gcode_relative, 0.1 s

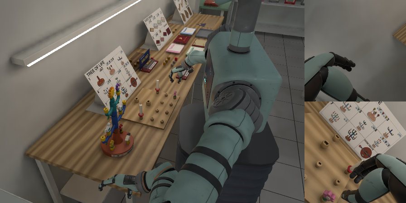R 172 -553 151, 1 0 -100, 97 -25 1, 26, tips 12 20 105, 18 59 106, 4 58 105. L 347 261 206, 42 0 -91, -91 0 -42, 81, tips 13 10 103, 18 -89 104, 3 -90 105. Base. Camera 178 705 925, 9 -80 -60, -99 -11 0

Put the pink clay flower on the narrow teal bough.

T1 G91 G1 X-0.4 Y-0.3 Z-0.6 A0.0 B0.0 C0.0 S26.1
